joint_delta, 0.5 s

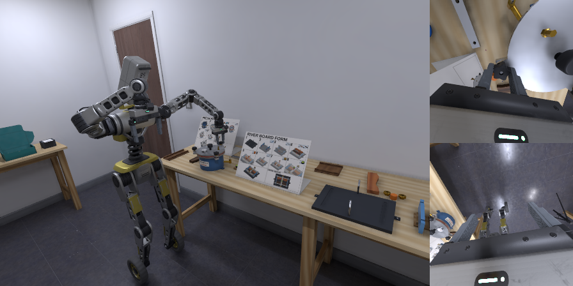R joints 111 31 -80 70 -79 116 -137, 499 -199 437, 0 0 -100, 0 -100 0, 110. L joints 14 106 -41 104 -80 61 158, 304 513 145, 0 0 -100, -44 -90 0, 33. Torso joints 466. Base. Camera 1328 -711 699, -63 71 -33, 77 64 -9

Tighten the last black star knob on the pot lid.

L511496494499497505208468 B500500500
